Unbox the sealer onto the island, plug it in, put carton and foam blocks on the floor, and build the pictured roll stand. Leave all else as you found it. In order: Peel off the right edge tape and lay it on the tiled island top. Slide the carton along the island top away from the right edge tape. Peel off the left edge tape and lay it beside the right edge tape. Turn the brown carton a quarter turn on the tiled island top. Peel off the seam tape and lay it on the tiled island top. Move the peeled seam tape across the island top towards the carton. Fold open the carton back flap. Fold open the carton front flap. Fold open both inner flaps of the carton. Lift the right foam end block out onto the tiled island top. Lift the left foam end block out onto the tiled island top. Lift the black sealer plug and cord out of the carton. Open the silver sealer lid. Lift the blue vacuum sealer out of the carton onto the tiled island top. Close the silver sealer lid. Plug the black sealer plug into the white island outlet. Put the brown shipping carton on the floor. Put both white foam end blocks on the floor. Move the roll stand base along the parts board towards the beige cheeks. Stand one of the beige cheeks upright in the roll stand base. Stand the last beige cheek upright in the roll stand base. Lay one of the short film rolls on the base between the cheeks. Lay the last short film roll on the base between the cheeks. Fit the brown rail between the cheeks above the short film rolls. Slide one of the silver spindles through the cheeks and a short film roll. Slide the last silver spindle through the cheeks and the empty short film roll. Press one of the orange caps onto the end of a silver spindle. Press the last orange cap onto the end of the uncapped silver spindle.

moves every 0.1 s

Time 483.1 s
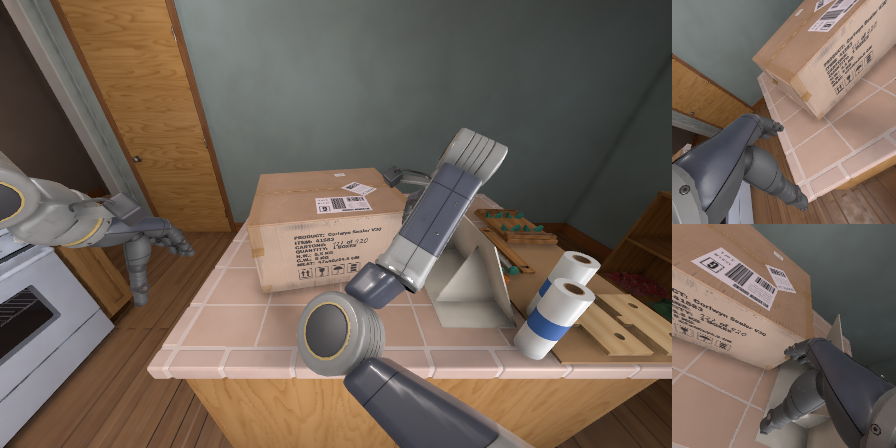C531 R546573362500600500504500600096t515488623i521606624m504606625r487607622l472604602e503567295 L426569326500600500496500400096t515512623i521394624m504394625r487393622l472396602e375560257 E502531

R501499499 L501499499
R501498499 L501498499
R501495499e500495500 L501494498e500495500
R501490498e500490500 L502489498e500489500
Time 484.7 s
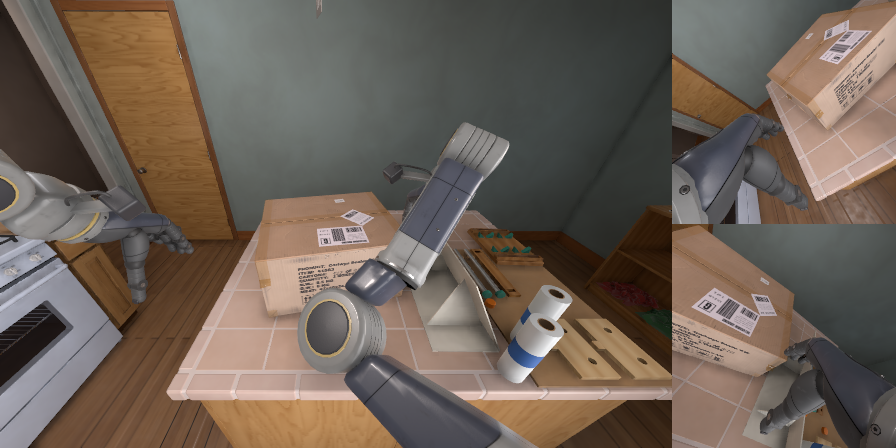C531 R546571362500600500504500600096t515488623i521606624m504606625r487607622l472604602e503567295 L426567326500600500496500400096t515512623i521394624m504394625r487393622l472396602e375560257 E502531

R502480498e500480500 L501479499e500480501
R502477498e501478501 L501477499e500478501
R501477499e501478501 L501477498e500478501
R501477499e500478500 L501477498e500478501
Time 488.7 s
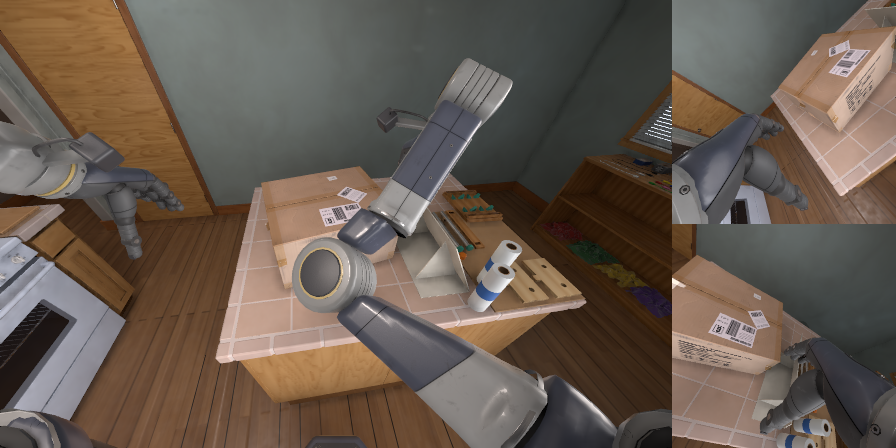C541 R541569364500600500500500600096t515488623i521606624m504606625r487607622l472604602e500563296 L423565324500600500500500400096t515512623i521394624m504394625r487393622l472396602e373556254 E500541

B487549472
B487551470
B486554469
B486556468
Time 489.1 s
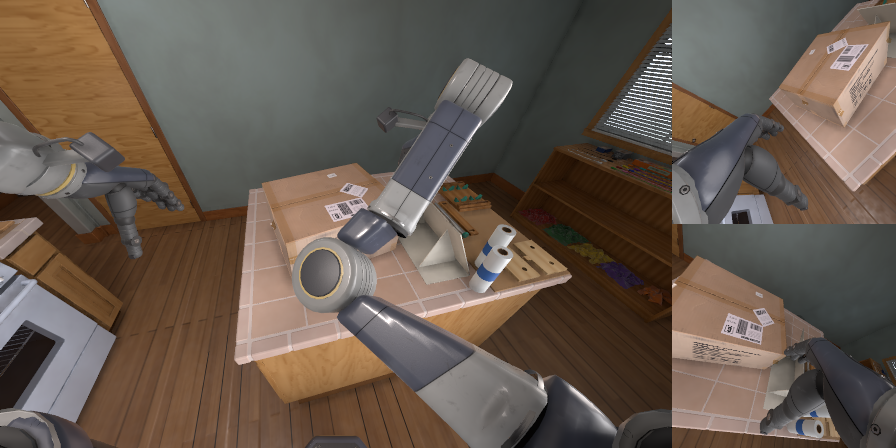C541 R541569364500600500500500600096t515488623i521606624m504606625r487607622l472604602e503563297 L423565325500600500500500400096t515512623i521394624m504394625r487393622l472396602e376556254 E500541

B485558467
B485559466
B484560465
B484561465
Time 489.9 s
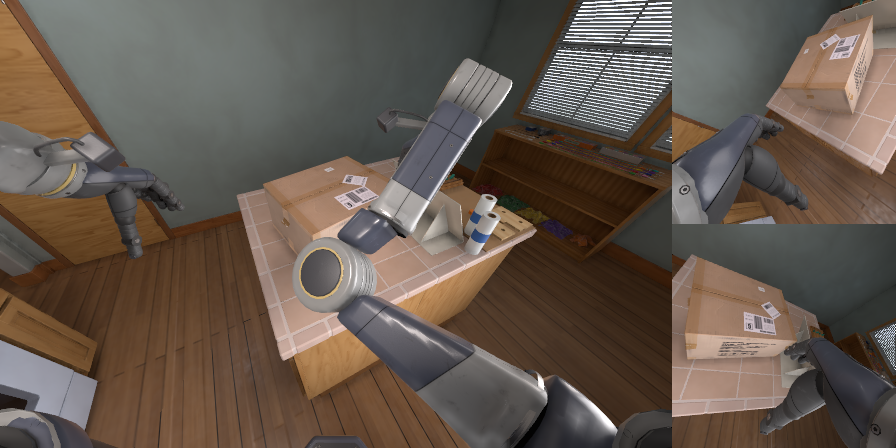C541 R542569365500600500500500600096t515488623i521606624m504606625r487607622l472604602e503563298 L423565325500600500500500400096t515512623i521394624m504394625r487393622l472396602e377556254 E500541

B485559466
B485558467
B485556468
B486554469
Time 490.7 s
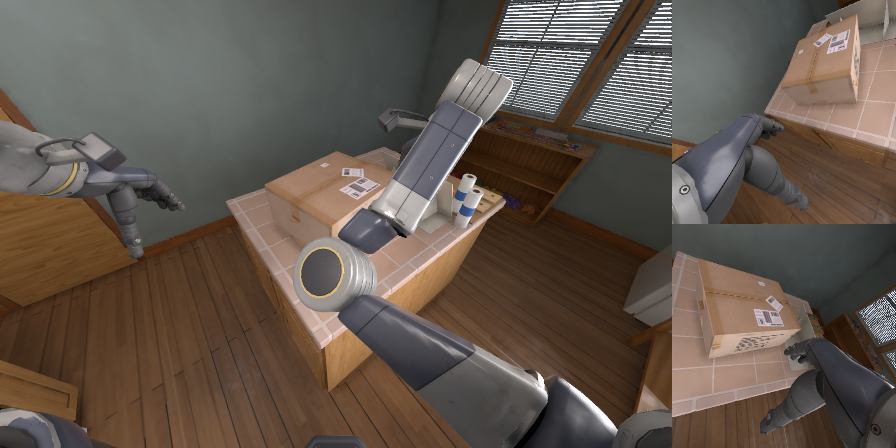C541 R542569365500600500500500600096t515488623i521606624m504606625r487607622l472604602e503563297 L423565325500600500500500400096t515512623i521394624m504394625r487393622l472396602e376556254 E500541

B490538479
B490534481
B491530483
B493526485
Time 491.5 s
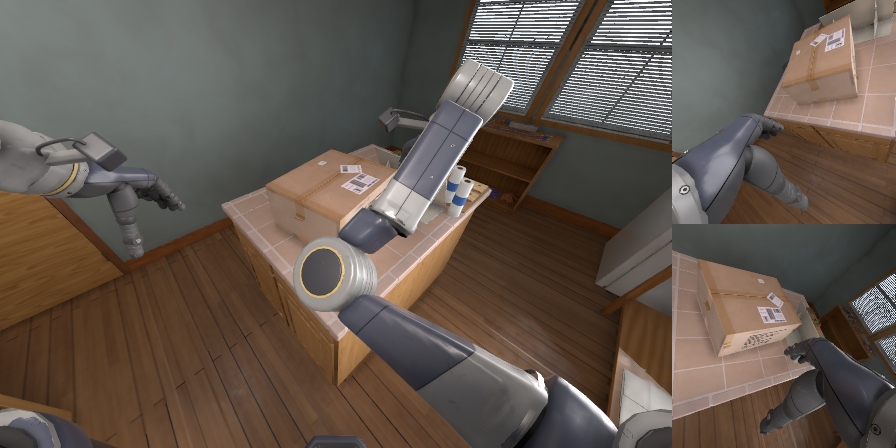C541 R542569365500600500500500600096t515488623i521606624m504606625r487607622l472604602e502563297 L424565325500600500500500400096t515512623i521394624m504394625r487393622l472396602e375556255 E500541

B499503498
B500503498
B502507496
B503512494
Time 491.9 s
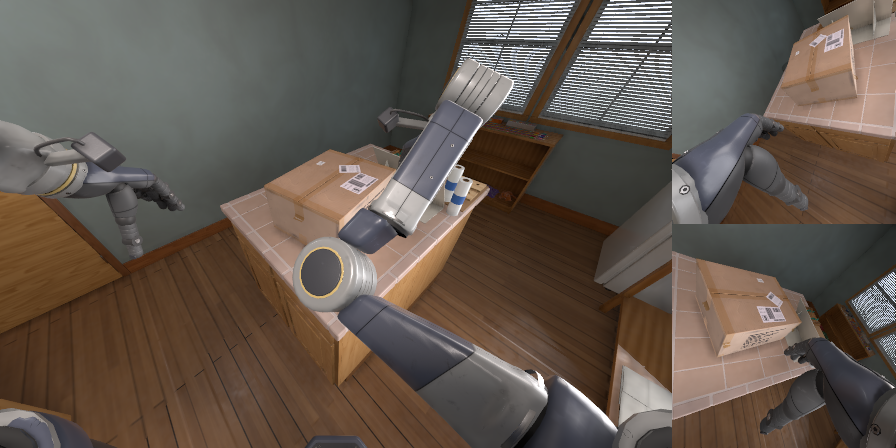C541 R541569365500600500501500600096t515488623i521606624m504606625r487607622l472604602e500563297 L423564325500600500499500400096t515512623i521394624m504394625r488393622l472396602e373556254 E500541

B505517491
B506522488
B507526486
B508530484
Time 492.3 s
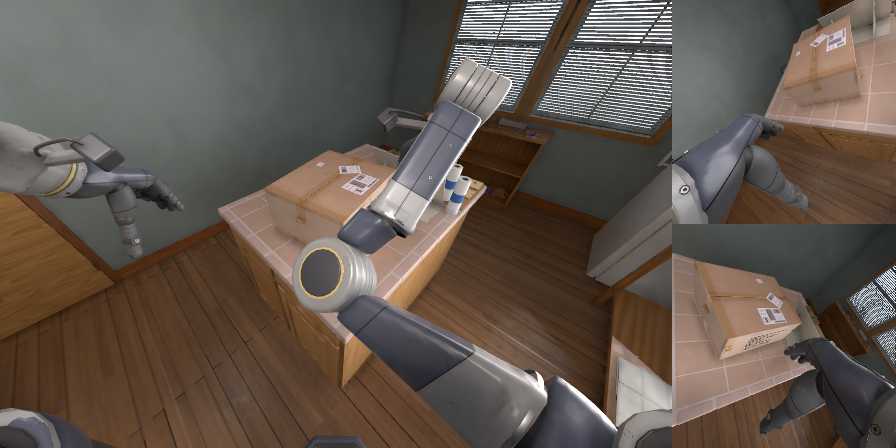C541 R541569365500600500500500600096t515488623i521606624m504606625r487607622l472604602e502563296 L423565325500600500500500400096t515512623i521394624m504394625r487393622l472396602e375556253 E500541

B509534481
B510538479
B511542477
B513545475
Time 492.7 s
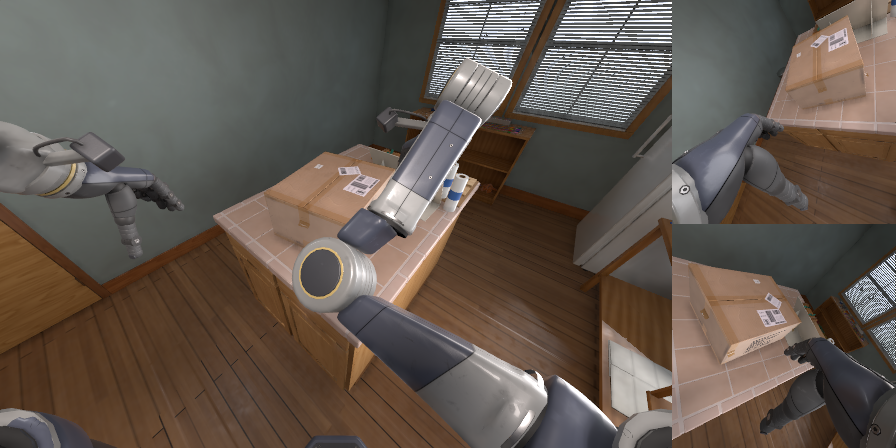C541 R541569365500600500500500600096t515488623i521606624m504606625r487607622l472604602e500563297 L423564325500600500500500400096t515512623i521394624m504394625r487393622l472396602e373556254 E500541

B514548473
B514551472
B514554470
B515556469
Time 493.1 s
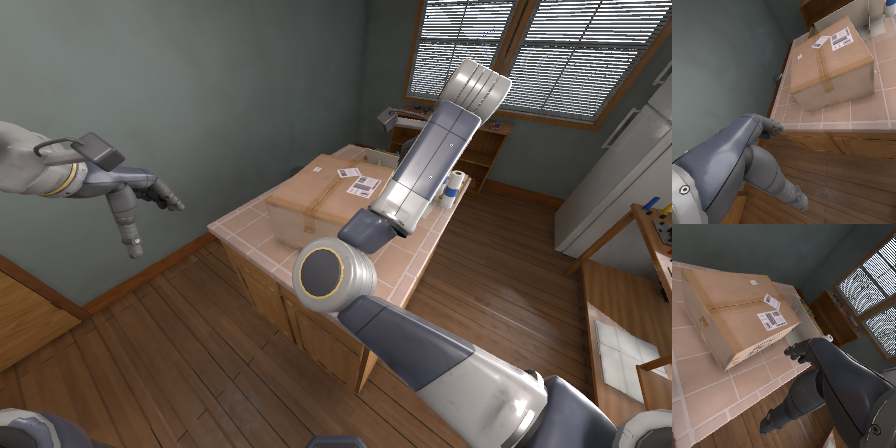C541 R541569365500600500500500600096t515488623i521606624m504606625r487607622l472604602e503563296 L423565325500600500500500400096t515512623i521394624m504394625r487393622l472396602e377556252 E500541

B516557469
B517558468
B517559467
B517560466
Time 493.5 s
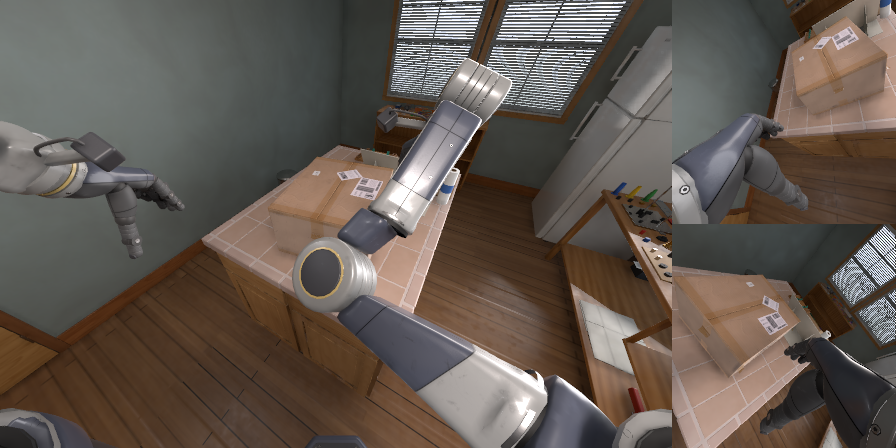C541 R542569365500600500500500600096t515488623i521606624m504606625r487607622l472604602e503563296 L423565325500600500500500400096t515512623i521394624m504394625r487393622l472396602e377556252 E500541

B517560467
B517560467
B517560467
B517559467
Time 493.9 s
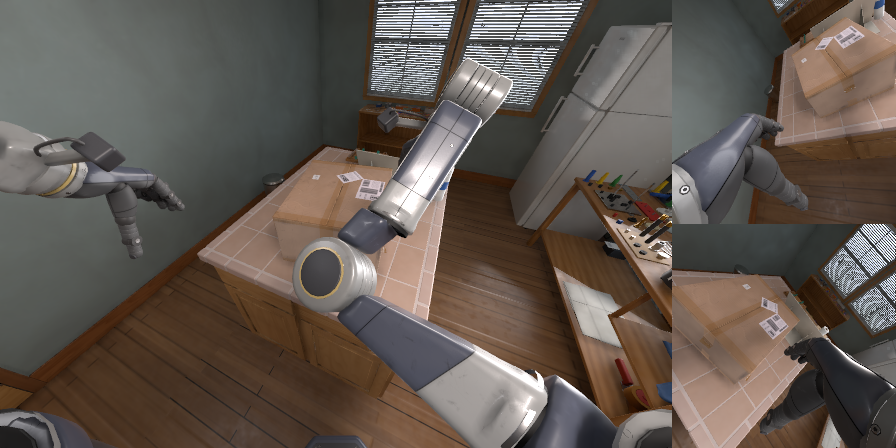C541 R542569364500600500500500600096t515488623i521606624m504606625r487607622l472604602e503563296 L423565325500600500500500400096t515512623i521394624m504394625r487393622l472396602e377556252 E500541

B516557468
B515555469
B515553471
B514551472
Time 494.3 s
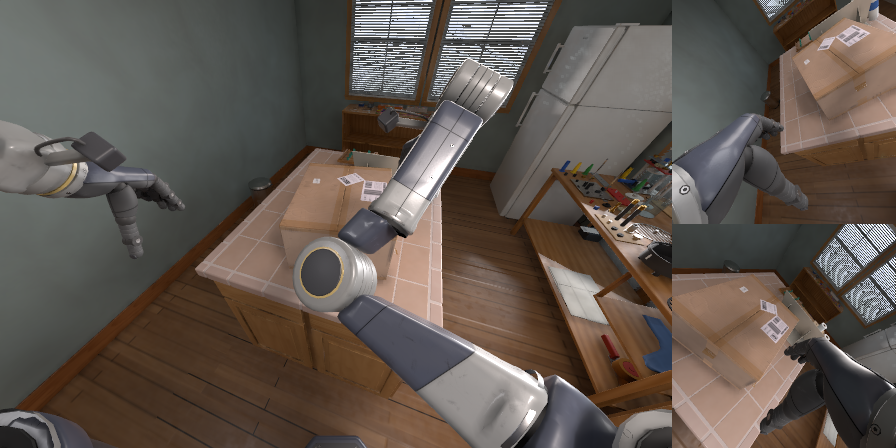C541 R542569364500600500500500600096t515488623i521606624m504606625r487607622l472604602e503563296 L423565325500600500500500400096t515512623i521394624m504394625r487393622l472396602e377556252 E500541

B513548473
B512545475
B512542477
B511539479
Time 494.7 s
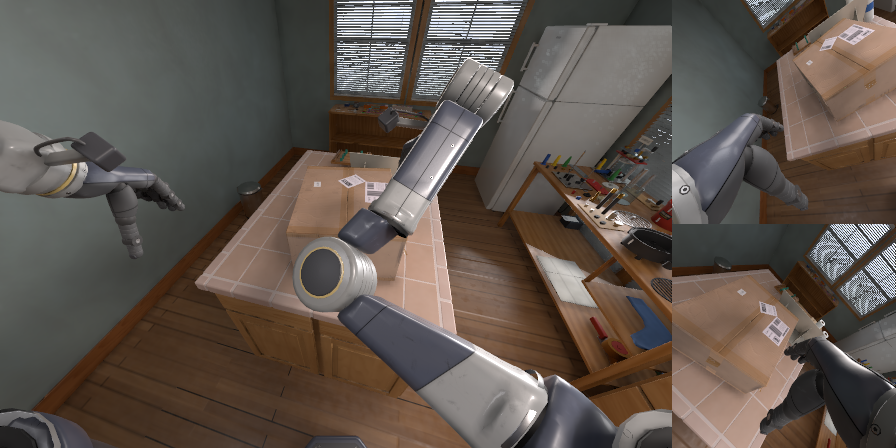C541 R542569364500600500500500600096t515488623i521606624m504606625r487607622l472604602e503563296 L424565324500600500500500400096t515512623i521394624m504394625r487393622l472396602e376556253 E500541

B509534481
B508530483
B507526486
B505521489
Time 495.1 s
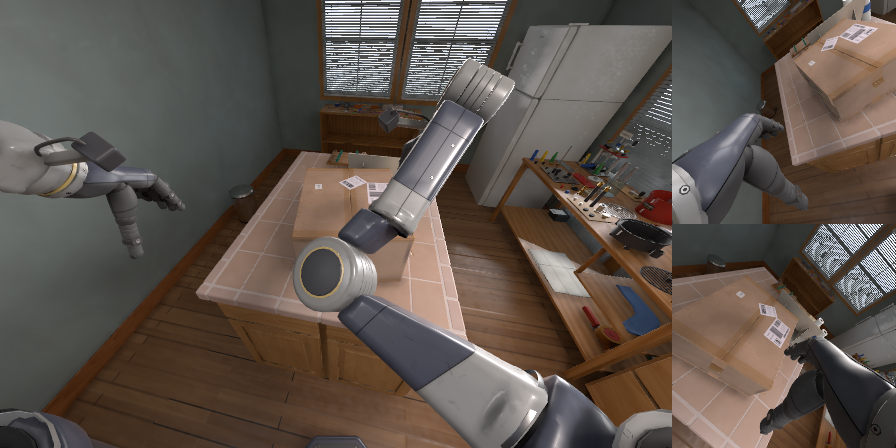C541 R542569364500600500500500600096t515488623i521606624m504606625r487607622l472604602e502563296 L424565324500600500500500400096t515512623i521394624m504394625r487393622l472396602e375556254 E500541

B504516491
B503512493
B502508496
hold
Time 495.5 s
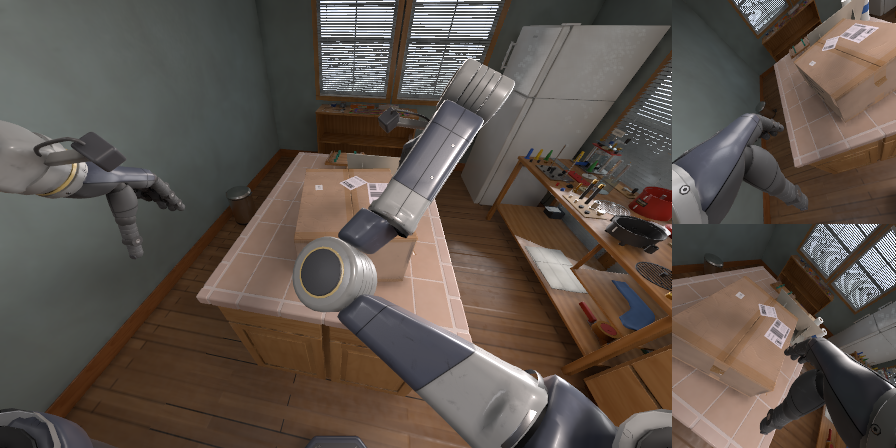C541 R542569364500600500500500600096t515488623i521606624m504606625r487607622l472604602e502563296 L424565324500600500500500400096t515512623i521394624m504394625r487393622l472396602e375556254 E500541

hold
hold
hold
hold
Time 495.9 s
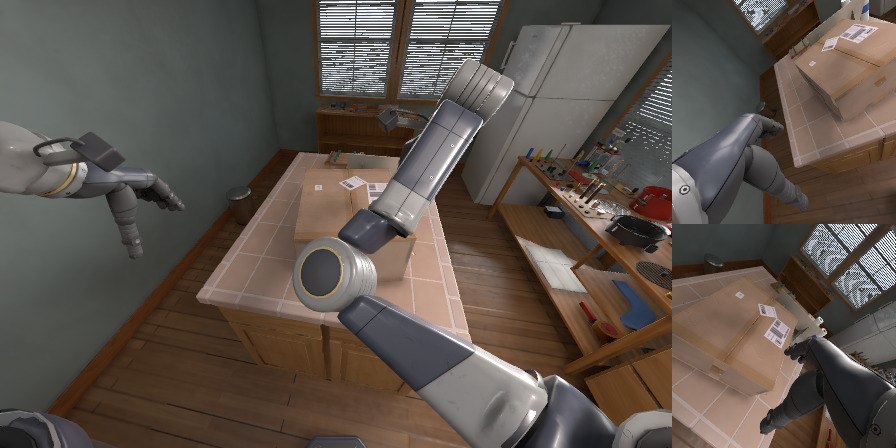C541 R542569364500600500501500600096t515488623i521606624m504606625r487607622l472604602e500563297 L423564324500600500500500400096t515512623i521394624m504394625r487393622l472396602e373556254 E500541

hold
hold
R503498499
R508496499502501500500
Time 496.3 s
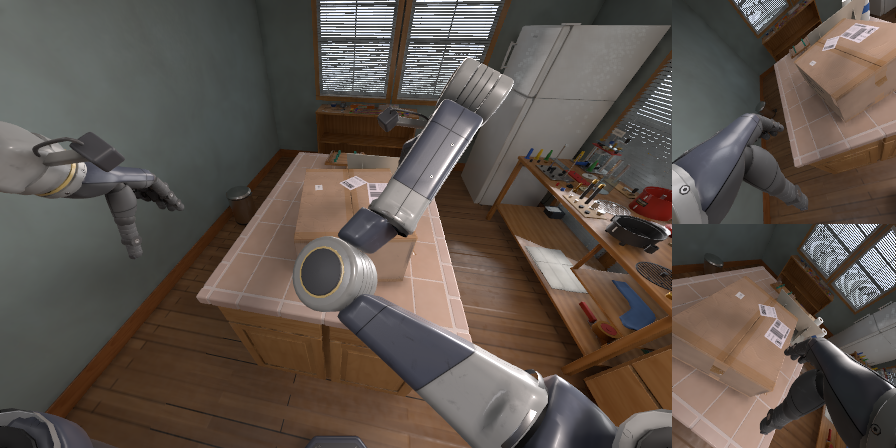C541 R542569364500600500500500600096t515488623i521606624m504606625r487607622l472604602e501563296 L423565324500600500500500400096t515512623i521394624m504394625r487393622l472396602e374556254 E500541

R514493499504503500500e508504507
R518489500505504500500e510506509
R522486500506504499500e514506512
R526482500508504498500e519507515
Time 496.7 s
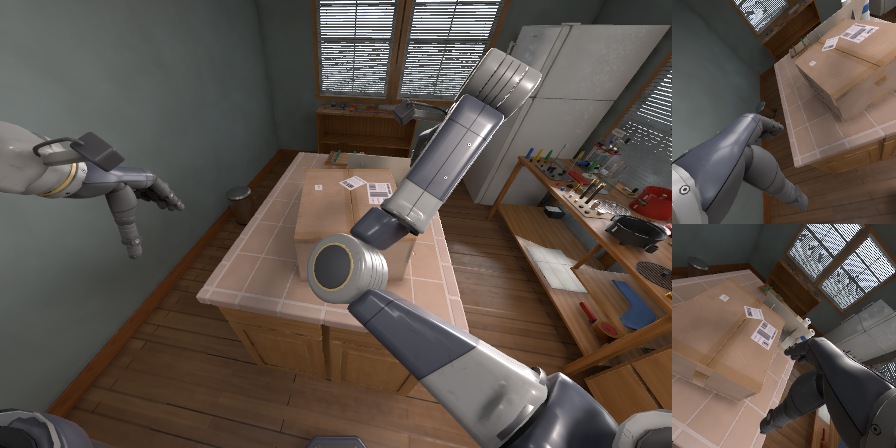C541 R550563365502600509506491599096t515488623i521606624m504606625r487607622l472604602e505565300 L423564324500600500500500400096t515512623i521394624m504394625r487393622l472396602e374556254 E500541

R529479499509505498500e522508516
R532477497510506497500e526509517
R534475495511506496500e529511517
R534473493512505494500e533511517
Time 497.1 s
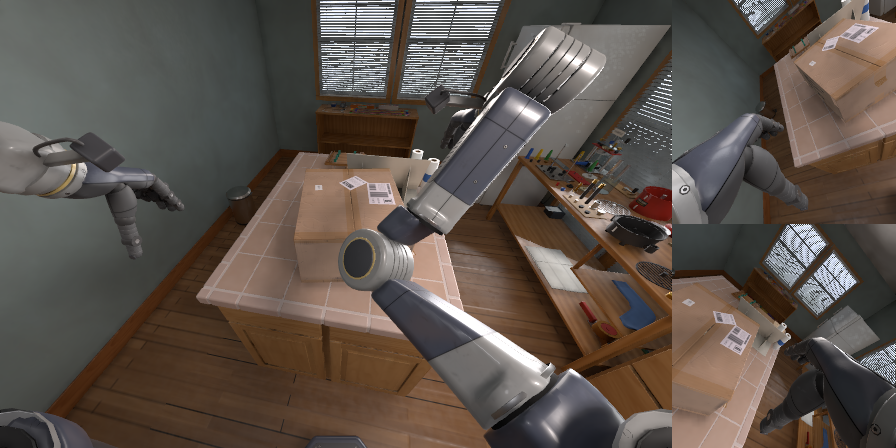C541 R564552365509597524514475596096t515488623i521606624m504606625r487607622l472604602e516569307 L423565324500600500500500400096t515512623i521394624m504394625r487393622l472396602e374556254 E500541

R533472490512504492500e537512516
R532472488511504490500e542513515
R529473486510503489500e546514513
R524476485509502487500e547515509
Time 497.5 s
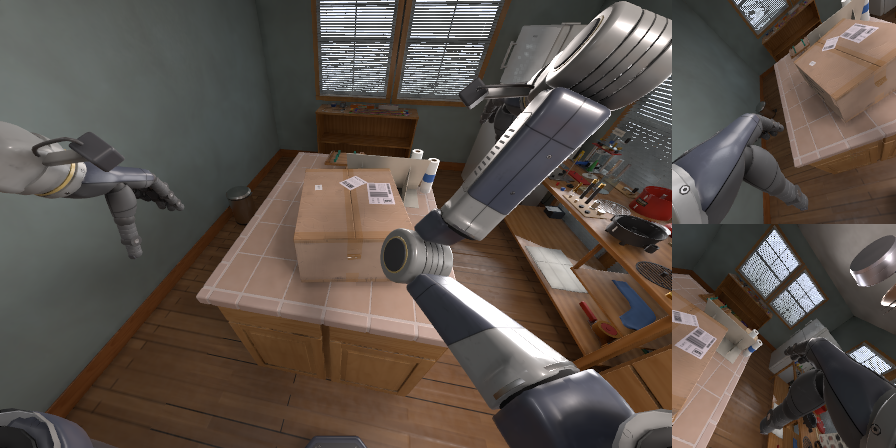C541 R578540361527588539513457589096t515488623i521606624m504606625r487607622l472604602e534575314 L423565324500600500500500400096t515512623i521394624m504394625r487393622l472396602e374556254 E500541

R520481484508500485500e550516505
R516486484505499484500e554516502
R511491486503498484500e555515497
R507495489504497487500e554514492
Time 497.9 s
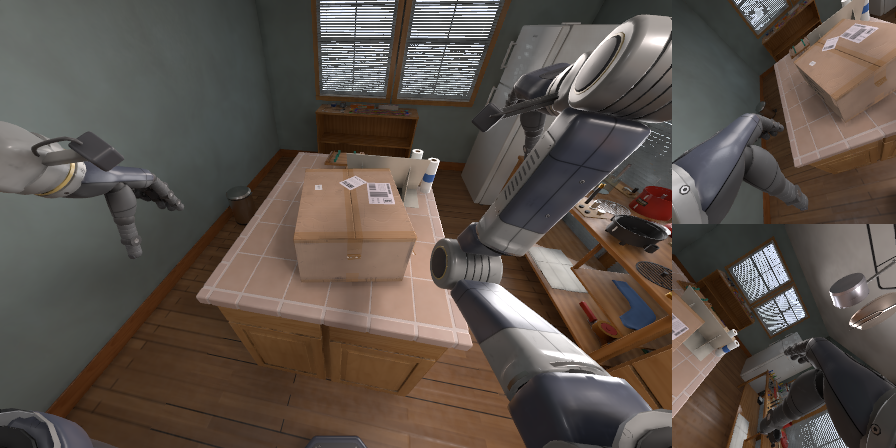C541 R584534355546576546499449586096t515488623i521606624m504606625r487607622l472604602e558581315 L423565324500600500500500400096t515512623i521394624m504394625r487393622l472396602e374556254 E500541

R502496493506496492500e556512487
R497495497509495496500e555509483
R495495500510494498500e552507479
R496497501508492497500e551504475
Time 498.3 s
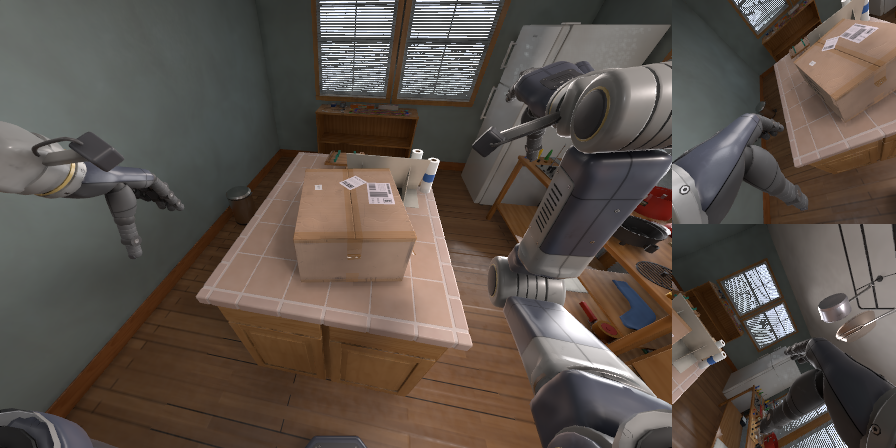C541 R582532355548566558488439579096t515488623i521606624m504606625r487607622l472604602e582585307 L423565324500600500500500400096t515512623i521394624m504394625r487393622l472396602e373556254 E500541

R497501502506491495500e549502470
R497507502503491495500e546502467
R497514500500490496500e542501464
R497521499498490498500e538501461
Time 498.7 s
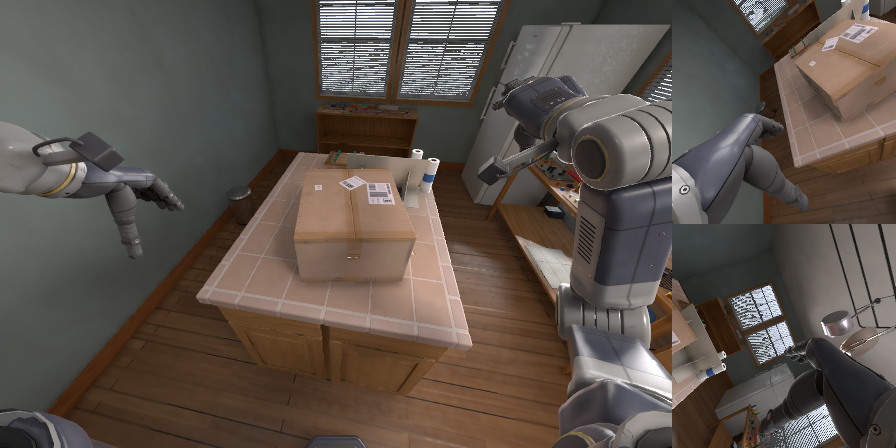C541 R581536356545561565474439575096t515488623i521606624m504606625r487607622l472604602e603586293 L423565325500600500500500400096t515512623i521394624m504394625r487393622l472396602e373556254 E500541

R498527497496491501500e534501459
R498532495494491504500e529501458
R498534492492492506500e525500459
R499535490491493508500e520500460
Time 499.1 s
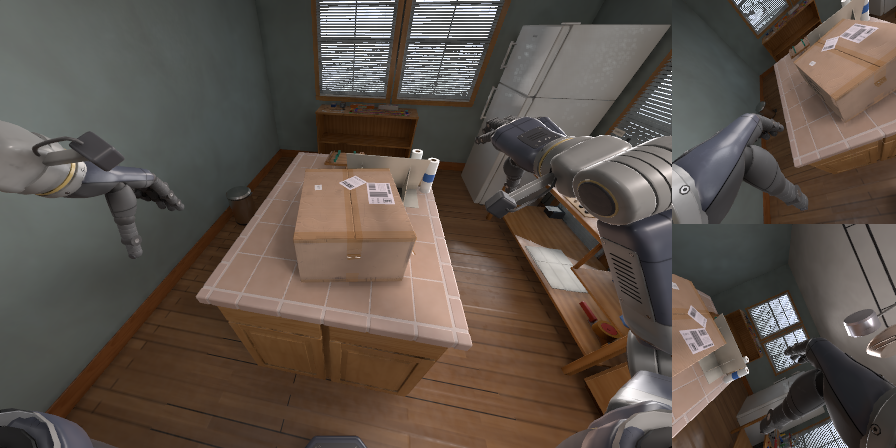C541 R579552354532570563467446577096t515488623i521606624m504606625r487607622l472604602e616586274 L423564325500600500500500400096t515512623i521394624m504394625r487393622l472396602e373556254 E500541

R499535488491494510500e517500459
R499535486491495511500e513500460
R499532484491496512500e510500463
R498529484492498512500e507500467
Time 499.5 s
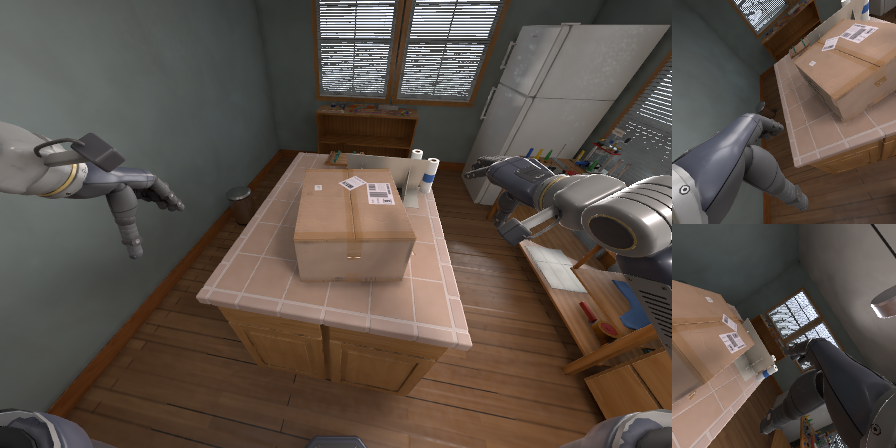C541 R578568348515582555471451582096t515488623i521606624m504606625r487607622l472604602e622586257 L423565325500600500500500400096t515512623i521394624m504394625r487393622l472396602e373556254 E500541

R498525485493499512500e505499470
R498521485493499512500e503499473
R499518486494499511500e502499475
R499515488495500510500e501499480
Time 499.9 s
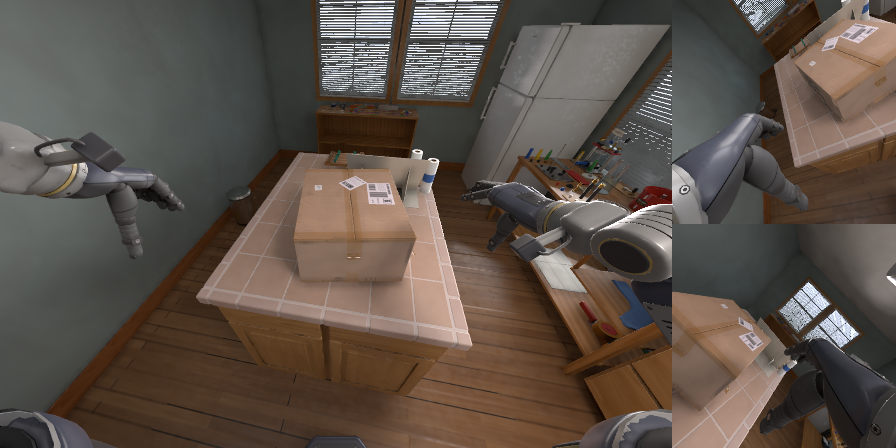C541 R576578342499589546478455586096t515488623i521606624m504606625r487607622l472604602e624586244 L423565325500600500500500400096t515512623i521394624m504394625r487393622l472396602e373556255 E500541

R499511490496501508500e500499485
R499508492497500506500e499499490
R499505494498500504500e500500492
R499503496e500500496
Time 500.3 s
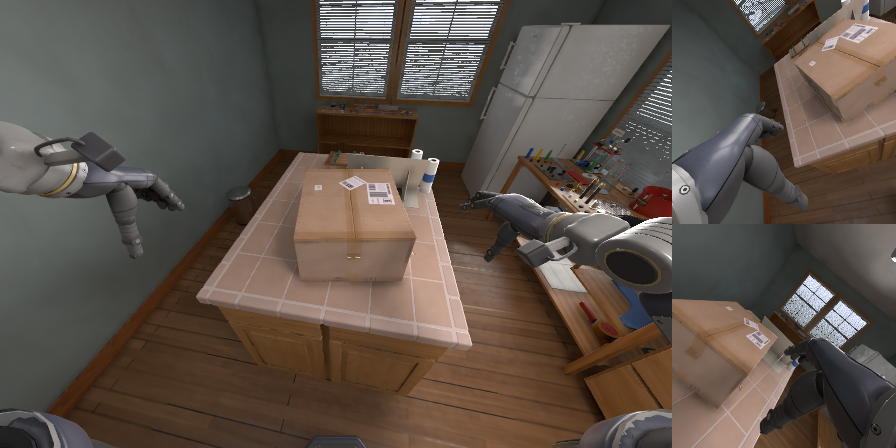C541 R576582339492590543482456588096t515488623i521606624m504606625r487607622l472604602e624586238 L423565325500600500500500400096t515512623i521394624m504394625r487393622l472396602e373556255 E500541

hold
hold
hold
R501499499500500501500
hold
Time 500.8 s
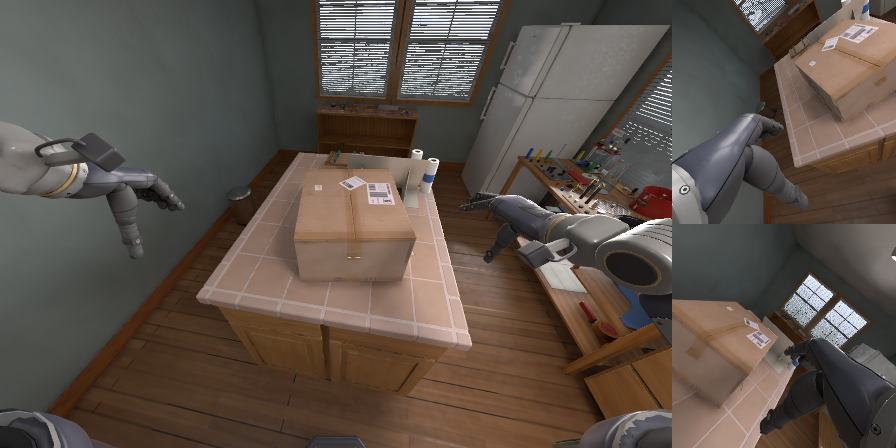C541 R576582339491590543483457588096t515488623i521606624m504606625r487607622l472604602e623586238 L423565325500600500500500400096t515512623i521394624m504394625r487393622l472396602e373556255 E500541

R500499499500500500500i499500500m500491500r500498500
Ri497500500m500470494r500475500l501490505
Ri495500500m501448474r501445484l504460505
Rm502451454r502442458l507438483
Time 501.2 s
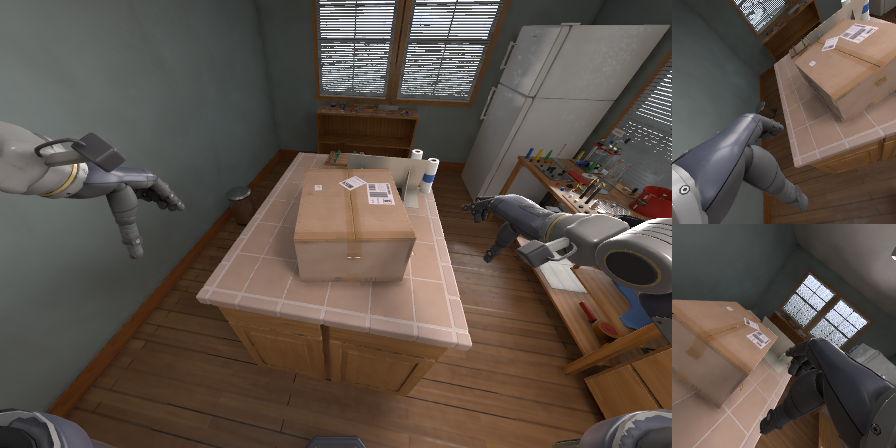C541 R576582339491590543483457588079t515488623i517605624m505560608r488561613l475574609e624586238 L423565325500600500500500400096t515512623i521394624m504394625r487393622l472396602e373556255 E500541

Ri497500500m502473459r502465448l506451456
Rr501490464l503479458
Rm500499493l500499479
Rr500501497l500500494
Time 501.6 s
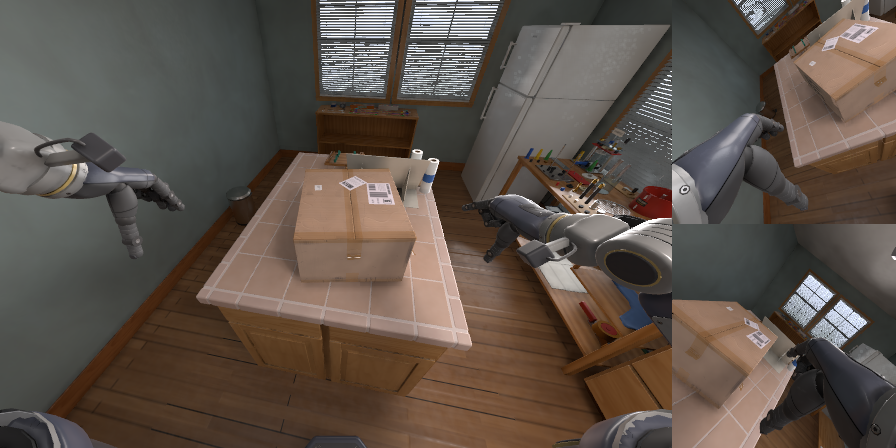C541 R576582339491590543483457588072t515488623i515605624m506544575r490540567l478539564e623586238 L423565325500600500500500400096t515512623i521394624m504394625r487393622l472396602e373556255 E500541

Rr500500499l501500498
Rl501500498 Le501507508
Rl501500498 Le502517517
R500501499500501501500t500505501i500491501l500501497 L502501500t500495501i500504501m500505500r500505500l500503502e503518520
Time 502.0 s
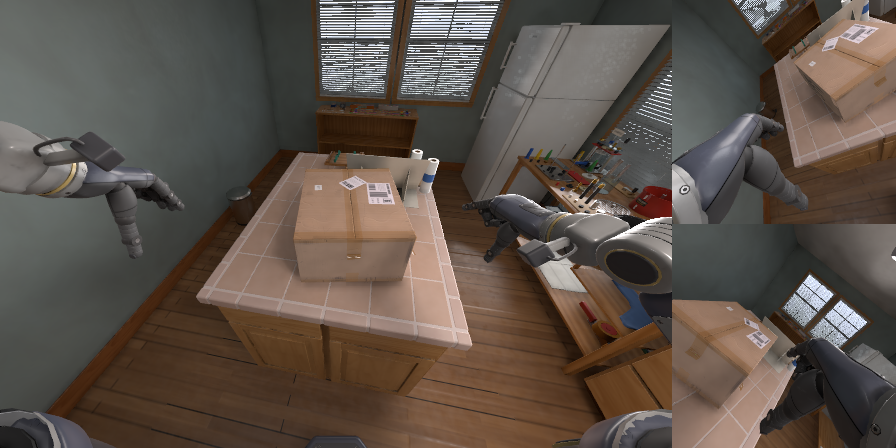C541 R576582339491590543483457588071t515488623i515605624m506544575r490540566l479538561e624586238 L423564325500600500500500400096t515512623i521395624m504394625r488393622l472396602e374559258 E500541

R501506502498504506500t500512501i500484501 L510509505501499500500t500489501i500512501m500512500r500512500l500509505
R502511505495508512500t500513501i500485501 L518518510503497500500t500488501i500513501m500512500r500512500
R503516507494511517500t500513500i500487500 L527525516505495499500t500487500i500511500m500512500r500512500l501509504
R503519508493513519500t500512500i500487500 L532530521507494499500t500488500i500511500m500512500r500512500l501510503
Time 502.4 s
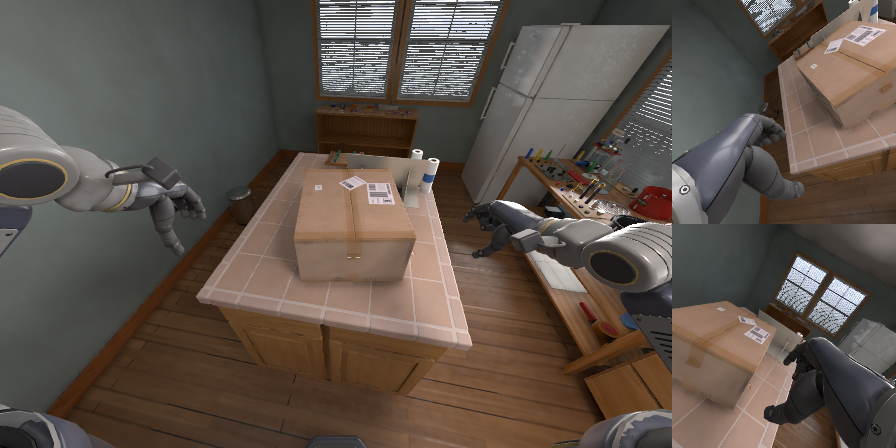C541 R576588342478590538504462592045t515504624i515584625m506544575r490540566l479539560e622590239 L432574331501600505505505400071t515496624i521411626m504410625r488409622l472407608e376564265 E500541

R503519509493513520500t500512500i500488500e494514505 L533530526510491498500t500488500i500511500m500512500r500512500l500511502
R503519509493513520500t500512500i500488500 L531528530513488497500t500489500i500511500m500511500r500511500l500511501
R503519508493513519500t500511500i500488500 L528525532515485497500t500492500i500502500m500501500r500505500l500505500
R502519508493513519500t500509500i500490500 L525521533517484497500t502473495i500512498m500506499r500503500l500503500
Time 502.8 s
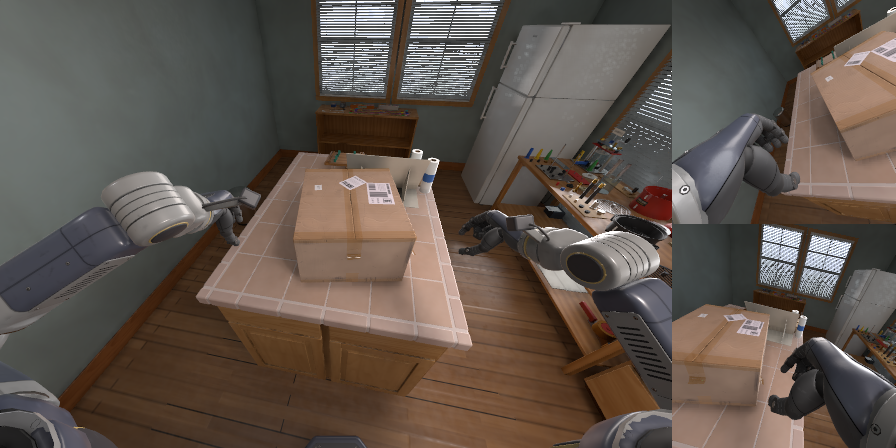C541 R576596346458584534532478592022t515519624i515569625m506544575r490540566l479539560e619597241 L446586346502597525525524406047t515482624i521421626m504420625r488421622l473419609e381569278 E500541

R502519508493513520500t500509500i500495500 L520516530518483497500t500498500i500503500m500502500l500502500e521508533
R502519508493513520500i500499500 L515511526519482496500t501483496i500512498m500509499e522507530
R502519507493513519500t501513497i502484496m500500498r500500499l500500499 L511508522519483496500t499512502i500496501m500500501r500501500e523509527
R502520507493513519500t500503500i500498500m501500500r501500500l500499500 L507505519519483497500m500499500
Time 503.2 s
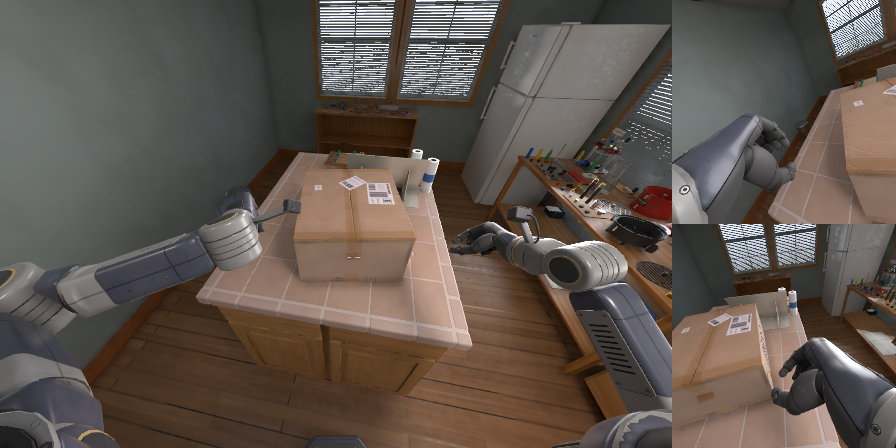C541 R577605350441572536553501585005t516531623i516558624m506544574r490540566l478539559e614605243 L452591358497586551549546426033t516475624i521427625m504425625r488422622l473421609e391572291 E500541

R501520507493513519500t500509498i501491498m500500499r500500499 L504503515519482497500
R501520507493513519500t502524492i503480491m500500497r500500497l501500498e489513503 L502502511518482496500i500498500m500499500
R501520507492513519500t500498501i499506501m500500501r500500501l501500500 L501501506518483496500
R501519507493513519500t499490503m500500502l500500501 L501500503518484497500e525519514
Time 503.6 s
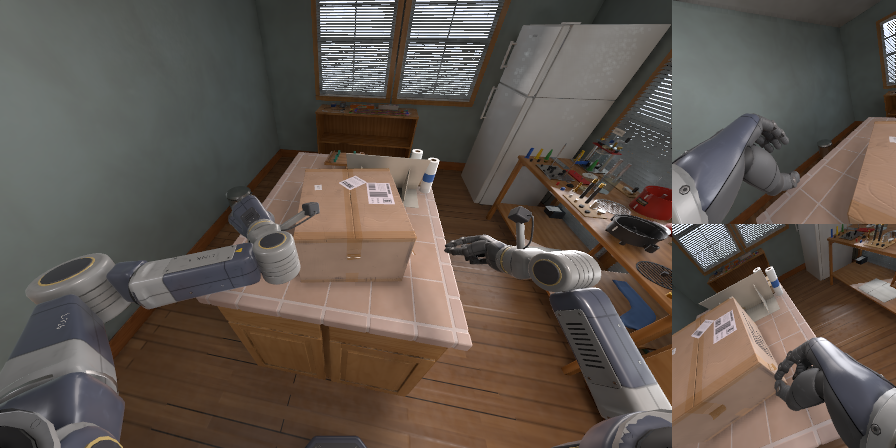C541 R577614354429557542565529571000t516537623i520556624m506544573r490540565l479539559e608612244 L453591364485569571568559457045t515483625i521423626m504423625r488423622l473421609e402578300 E500541

R501516505494511516500i493513503r500500502 L500500500516486497500e527547502
R501513504495509513500 L499500497513488498500e529564490
R500512504496508512500i499501500 L497501495511488498500e530558485
R500515505495510515500 L496500494514486497500e534551483
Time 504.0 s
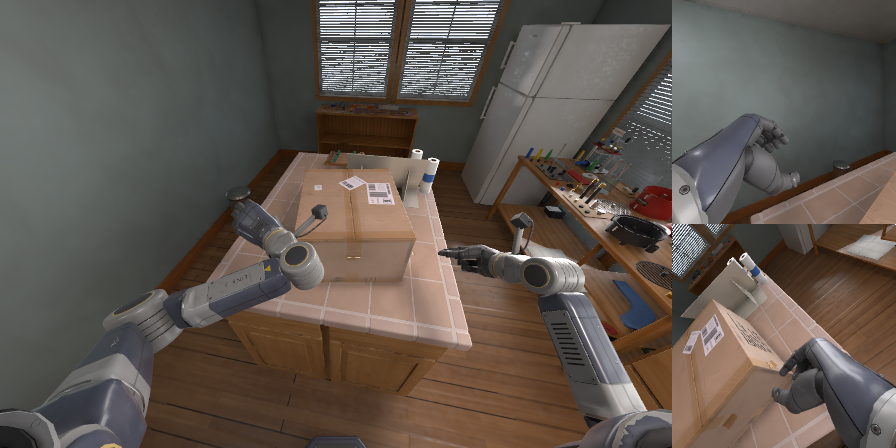C541 R577619357425546547566546560009t515530624i516564625m506544575r490540566l478539560e603617244 L453591364474557578576562480045t515483625i521423626m504423625r488423622l473421609e414601298 E500541

R500519506493512518500 L496501493516485497500e536544483
R500520507493513519500 L498501495511489499500e524526489
R500520507493513519500
R499520507493513519500 L498499499
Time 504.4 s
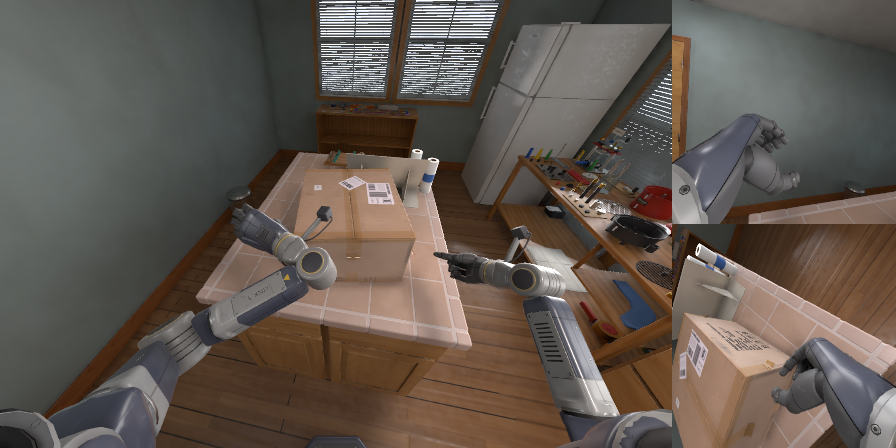C541 R577629361424527560557573539010t515529624i515564625m506544575r490540566l478539560e597622245 L452591362463545581579562501045t515483625i521423626m504423625r488423622l473421609e424613293 E500541

R498519506493513520500
R498519506493513520500
R499520506492513519500e491505504
R500520507492513519500e493504504
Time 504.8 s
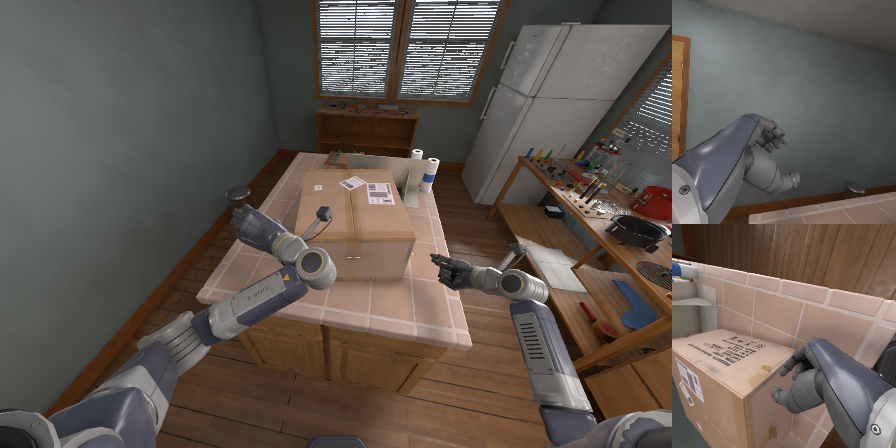C541 R578636365431514571540589522010t515529624i515564625m506544575r490540566l478539560e592626247 L452591362463545581579562501045t515483625i521423626m504423625r488423622l473421609e424613293 E500541

R499519507493513519500e491505505
R498519507493513520500e491506505
R499519507493513519500e492504505
R498516506494512517500e493503505
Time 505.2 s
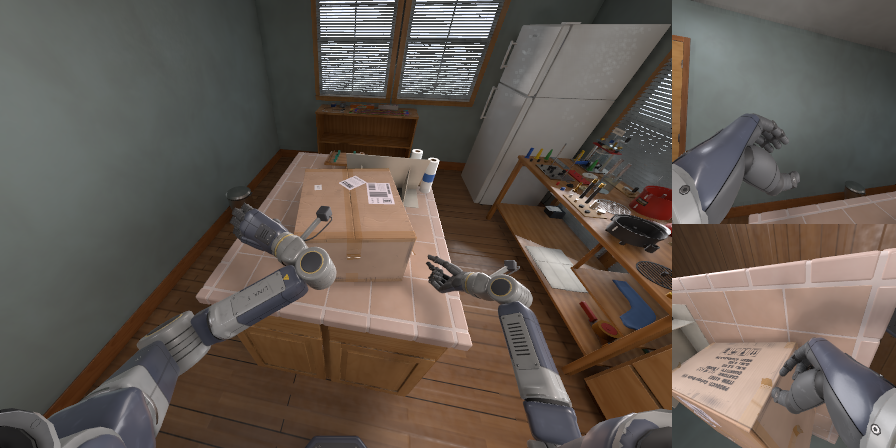C541 R578646369446502584511599504010t515529624i515564625m506544575r490540566l478539560e587628249 L452591362463545581579562501045t515483625i521423626m504423625r488423622l473421609e424613293 E500541

R498513504495510514500
R499508501497506508500
R500502500
hold
hold
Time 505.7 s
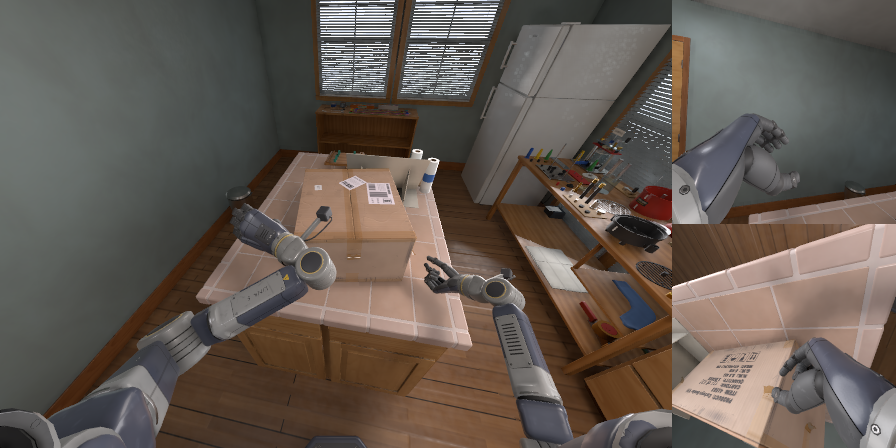C541 R578649371452500588500600500010t515529624i515564625m506544575r490540566l478539560e585629249 L452591362463545581579562501045t515483625i521423626m504423625r488423622l473421609e424613293 E500541

hold
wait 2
R499498498 L498499498
R499498497 L498499497
hold
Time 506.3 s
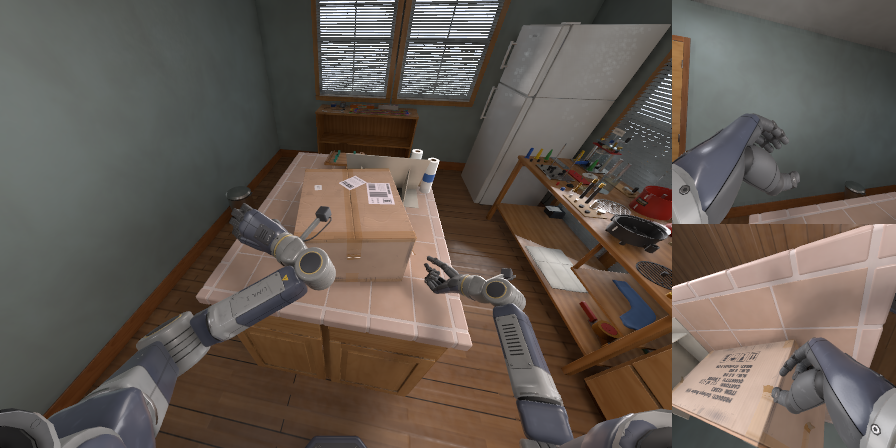C541 R578648370452500588501600500010t515529624i515564625m506544575r490540566l478539560e585629249 L451591362463545581579562501045t515483625i521423626m504423625r488423622l473421609e424613293 E500541

hold
R499499499
R499499500
R496499503
R492499506
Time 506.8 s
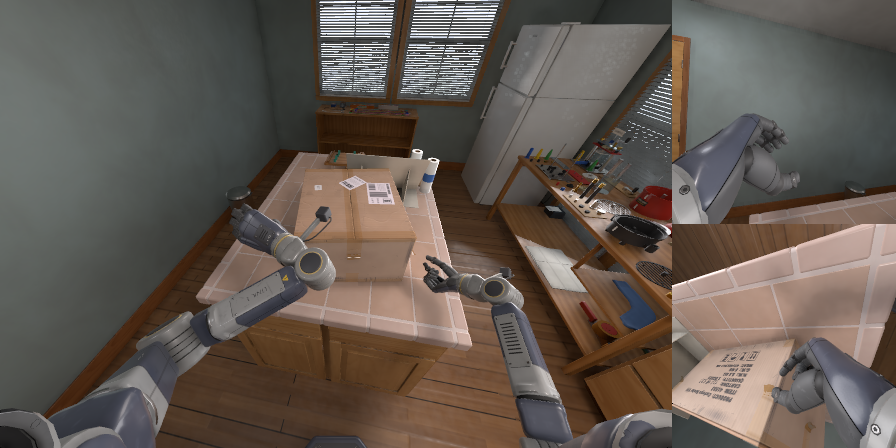C541 R577648372452500588501600500010t515529624i515564625m506544575r490540566l478539560e585629250 L451591362463545581579562501045t515483625i521423626m504423625r488423622l473421609e424613293 E500541

R488500510
R486501513
R486501513
R488500512
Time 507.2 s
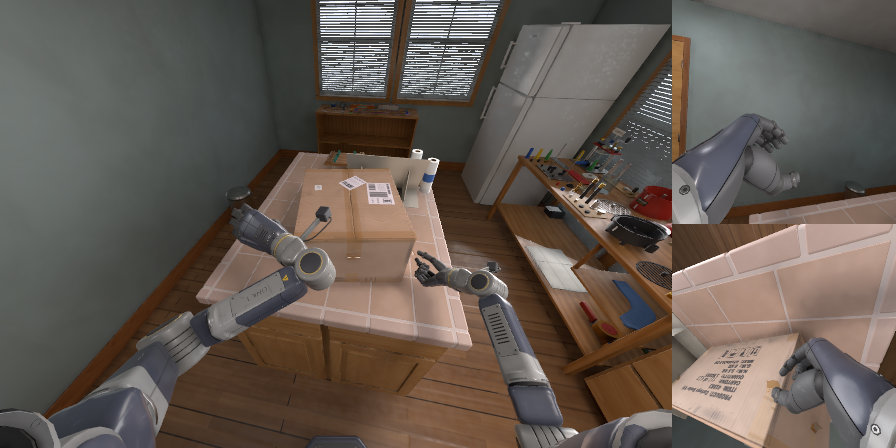C541 R571649377452500588501600500010t515529624i515564625m506544575r490540566l478539560e586628254 L451591362463545581579562501045t515483625i521423626m504423625r488423622l473421609e424613293 E500541

R491500509
R494499507
R495499506
R494499506
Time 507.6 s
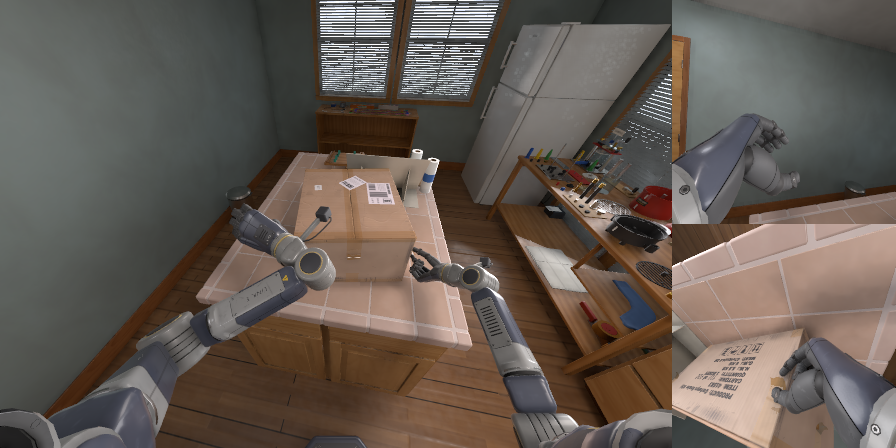C541 R569649381452500588501600500010t515529624i515564625m506544575r490540566l478539560e587627258 L451591362463545581579562501045t515483625i521423626m504423625r488423622l473421609e424613293 E500541

R496499503
hold
Rt498503500i500497500
R498499499t498505500i500496500
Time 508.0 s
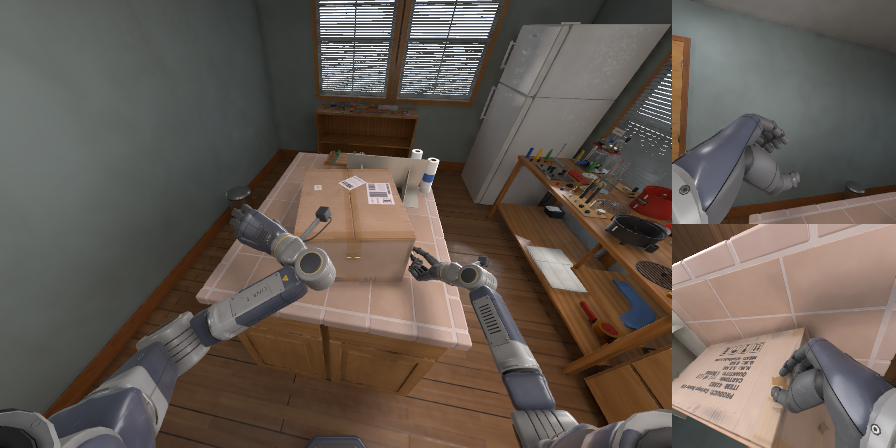C541 R568649382452500588501600501008t516530625i515563625m506544575r490540566l478539560e587627259 L451591362463545581579562501045t515483625i521423626m504423625r488423622l473421609e424613293 E500541

Ri500496500
Rt499505500i501495500
Rt498505500i500495500
Rt498505500i500495500
